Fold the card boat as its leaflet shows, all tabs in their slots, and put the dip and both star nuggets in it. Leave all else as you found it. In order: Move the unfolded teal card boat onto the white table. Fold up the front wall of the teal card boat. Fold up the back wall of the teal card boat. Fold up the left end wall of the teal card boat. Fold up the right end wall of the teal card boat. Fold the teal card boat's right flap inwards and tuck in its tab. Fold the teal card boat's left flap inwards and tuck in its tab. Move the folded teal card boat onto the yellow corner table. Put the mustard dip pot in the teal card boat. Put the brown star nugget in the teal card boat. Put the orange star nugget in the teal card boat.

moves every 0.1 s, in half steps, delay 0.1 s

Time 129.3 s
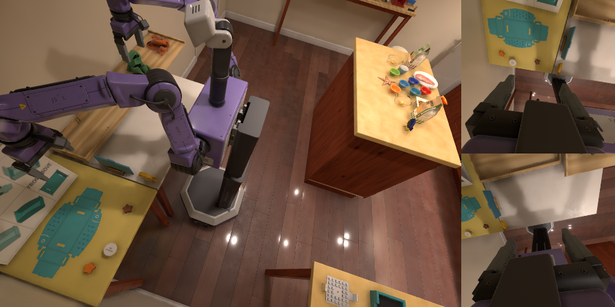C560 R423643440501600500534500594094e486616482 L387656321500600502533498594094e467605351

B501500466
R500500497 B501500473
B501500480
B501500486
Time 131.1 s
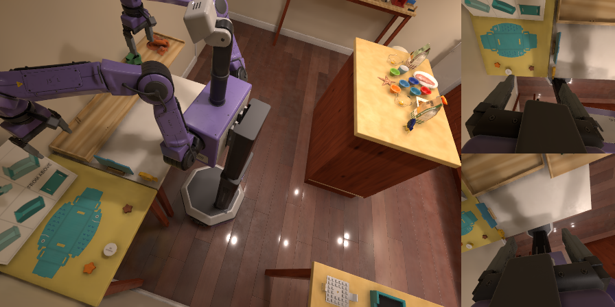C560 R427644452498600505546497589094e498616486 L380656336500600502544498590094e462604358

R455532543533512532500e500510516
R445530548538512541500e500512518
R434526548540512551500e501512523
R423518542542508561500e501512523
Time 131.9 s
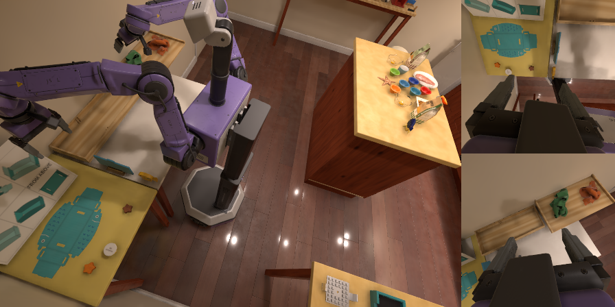C560 R406651463446572543557493582094e498620491 L380656336500600502544498590094e462604358

R425450410510448591500e505518528
R443444380501436586500e506518527
R464448356496424577500e504518525
R488458341491416564500e506518524
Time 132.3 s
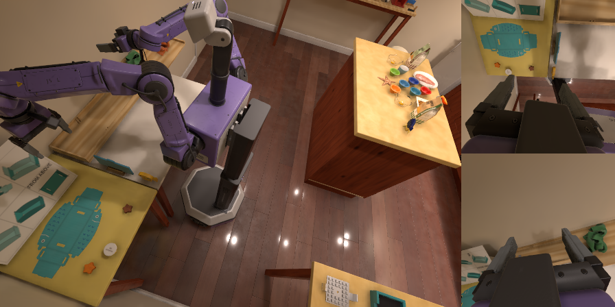C560 R393643449409532526531512594094e498623495 L380656336500600502544498590094e462604358

R515472332492408549500e504518522
R539494329494404534500e504518522
R563520334501402520500e504516520
R585548346506400505500e503516518
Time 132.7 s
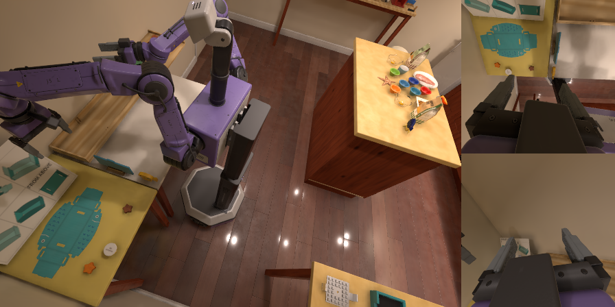C560 R393639422403505476478518596094e499625498 L380656336500600502544498590094e462604358

R606578361515402492500e503516518
R623608384524408479500e503516518
R636632412532414470500e501516517
R641650443541422462500e502516515
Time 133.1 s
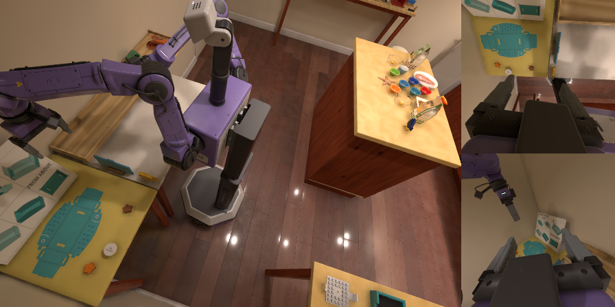C560 R409652399429513431432513572094e499627501 L380656336500600502544498590094e462604358

R640666477554432457500e501516514
R634672511561444455500e501514514
R625670543567454457500e502512513
R610662572573466460500e501510511
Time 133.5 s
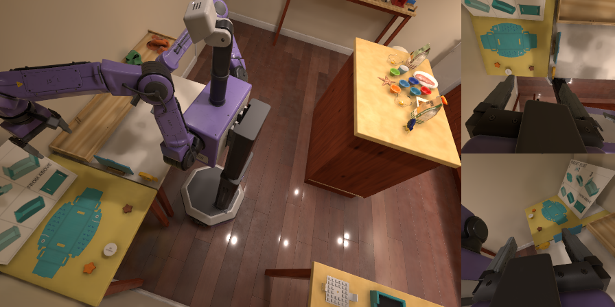C560 R432678394466548419412515546094e500630503 L380656336500600502544498590094e462605358

R595650594576474465500e502510510
R577634610576482471500e501510508
R560616619575490478500e500508506
R543598623573496484500e500506506
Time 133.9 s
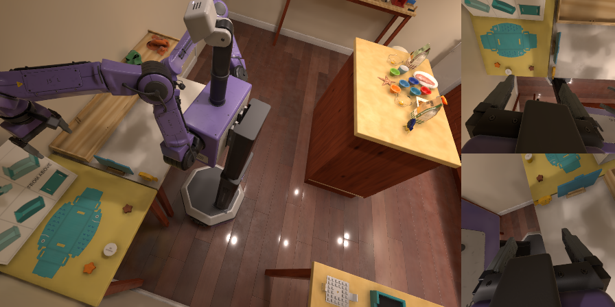C560 R447703409489581442409515539094e500632506 L380656336500600502544498590094e462604358

R531578623569500491500e500504503
R520560616563502494500e500504503
R511546606557502499500e499504502
R505534595551504502500e499502502
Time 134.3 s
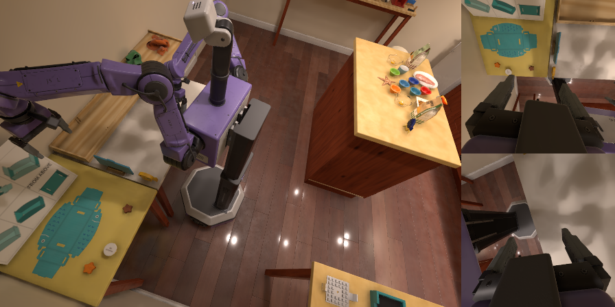C560 R453715428494597476409505542094e501633507 L380656336500600502544498590094e462604358

R499522579543504506500e497502500
R499514565534504506500e498502499
R496508550526504504500e498500499
R497506534519502503500e498500499
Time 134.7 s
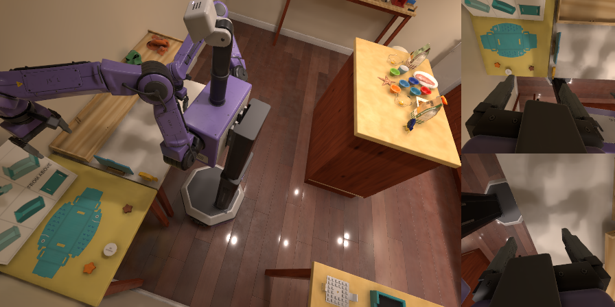C560 R453719441491600499410492543094e501634508 L380656336500600502544498590094e462604358

hold
hold
R500500503
hold
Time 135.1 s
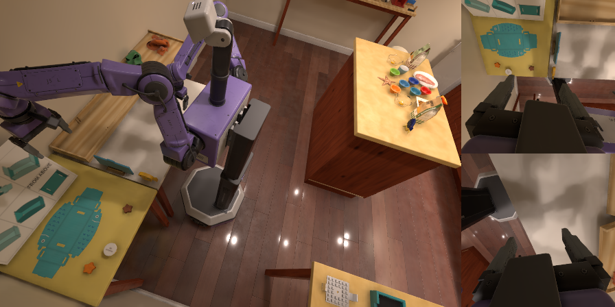C560 R452719445490599505411489543094e501634508 L380656336500600502544498590094e462605358

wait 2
L501504498500502497500
L500516494500504494500
L499532489499508489500e483498480
L500550484497514482500e474498463
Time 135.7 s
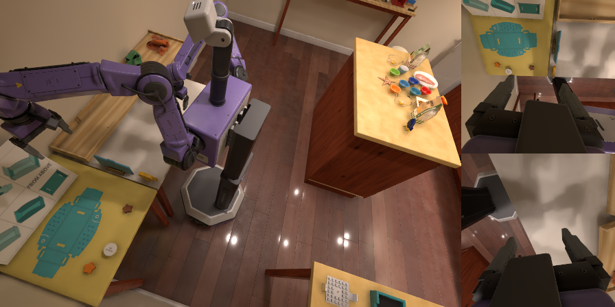C560 R453719445490599505411489543094e501634508 L380657335502600502545497589094e461605358

L503566479497520476500e464500450
L504580474498528472500e455504439
L505592473499534467500e447510427
L505604473501542466500e438516416
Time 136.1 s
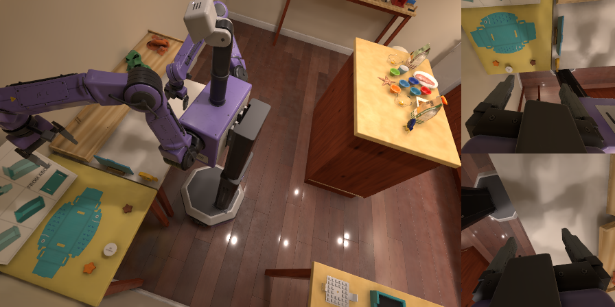C560 R453719445490599505411489543094e501634508 L381668332516599500555491583094e456605351

L506612476502548464500e433526407
L504616477503554466500e431536400
L503618481508560470500e432548392
L499618486511564475500e435560387
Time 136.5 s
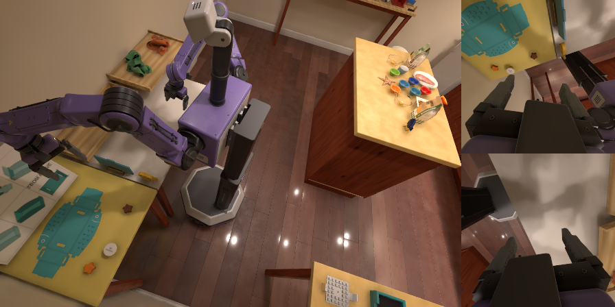C560 R453719445490599505411489543094e501634508 L382687328535593493572477565094e445608336

L494616492516566482500e440572383
L486612498519566490500e444584385
L479606503521564497500e454596388
L472600507523560504500e465604392
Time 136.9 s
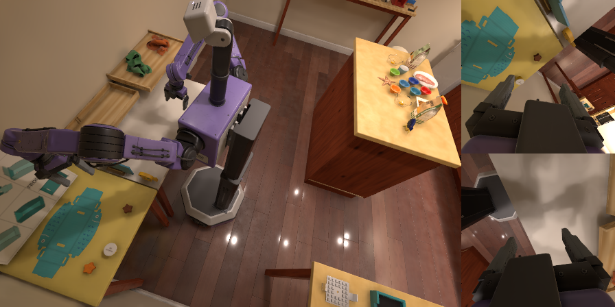C560 R453719445490599505411489543094e501634508 L381706327542590487588464531094e434619317

L467590511525556511500e475610398
L461578511527548518500e485614405
L455566509524542524500e496614414
L454556504522534527500e504614423
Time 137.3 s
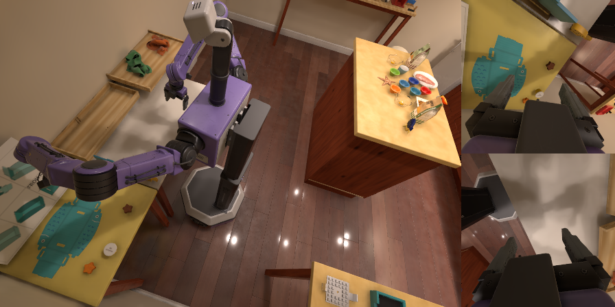C560 R452719445490599505411489543094e501634508 L376721328533594488594467497094e429637300

L452546500520526528500e510610434
L454538494517520529500e518600444
L458530490515514529500e522588453
L465522485510510525500e522580463
